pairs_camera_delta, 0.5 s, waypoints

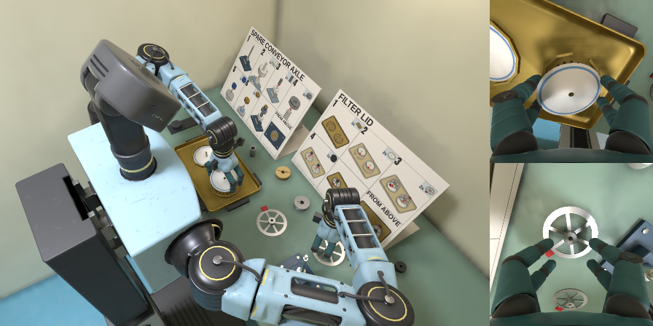R 231 230 1004, -1 62 78, -48 68 -55, 49, tips 19 -32 131, 19 32 131, -19 32 131, -19 -32 131. L -65 49 1142, 0 62 78, 75 52 -41, 81, tips 19 48 131, 19 -49 131, -19 -48 131, -19 49 131. Base. Camera 967, 0 -62 -78

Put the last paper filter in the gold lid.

R: position x=+0 y=+0 z=+0 rotation rx=-0.1 ry=+0.0 rz=+0.0 grip=-1 thumb thumb_x=+0 thumb_y=+0 thumb_z=+0 index index_x=+0 index_y=-1 index_z=+0 middle middle_x=+0 middle_y=-1 middle_z=+0 ring ring_x=+0 ring_y=+1 ring_z=+0 | L: position x=+0 y=+8 z=+14 rotation rx=-0.1 ry=+0.0 rz=+0.0 grip=-1 thumb thumb_x=+0 thumb_y=-1 thumb_z=+0 index index_x=+0 index_y=+0 index_z=+0 middle middle_x=+0 middle_y=+1 middle_z=+0 ring ring_x=+0 ring_y=+0 ring_z=+0 | base forward=+0 left=+0 turn_left=+0.0
